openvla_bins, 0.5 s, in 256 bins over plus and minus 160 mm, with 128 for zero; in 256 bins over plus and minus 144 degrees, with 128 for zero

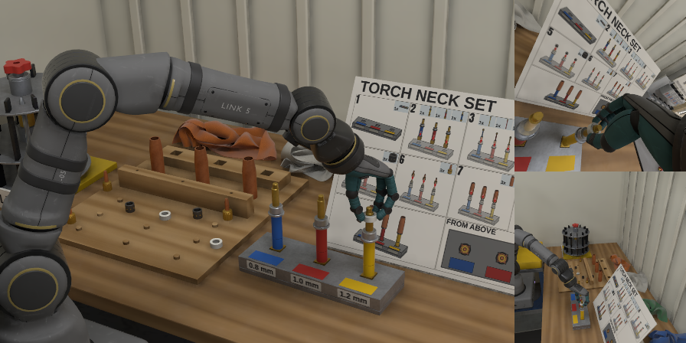R 171 62 1310, 5 89 45, 91 -22 35, 16, tips 12 25 104, 18 53 106, 3 53 105. Base. Camera 792, -5 -89 -45

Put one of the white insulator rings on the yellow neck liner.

129 136 132 128 128 128 2 129 128 128 128 128 128 128 128 128 128 128 128
